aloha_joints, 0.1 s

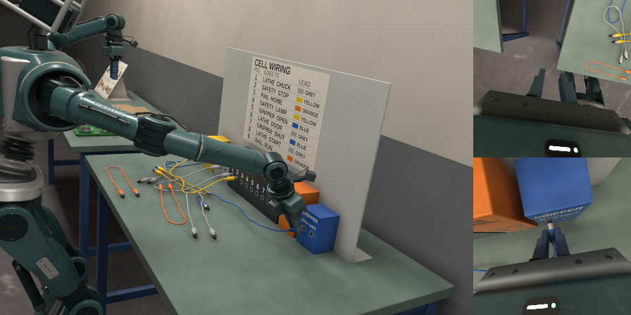R joints 80 58 -93 44 -76 49 -20, 609 -572 61, 50 0 -87, 2 -100 0, 14. L joints 150 76 -120 116 115 -110 40, 327 360 314, 0 0 -100, 0 -100 0, 28. Torso joints 410. Base. Camera -97 -1420 572, 48 83 -29, 88 -47 11
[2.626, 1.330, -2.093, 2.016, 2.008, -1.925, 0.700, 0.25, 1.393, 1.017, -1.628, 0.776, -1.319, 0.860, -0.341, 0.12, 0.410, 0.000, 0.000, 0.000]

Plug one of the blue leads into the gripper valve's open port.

[2.621, 1.322, -2.094, 2.011, 2.008, -1.920, 0.699, 0.25, 1.384, 0.966, -1.615, 0.695, -1.300, 0.865, -0.379, 0.00, 0.410, 0.000, 0.000, 0.000]
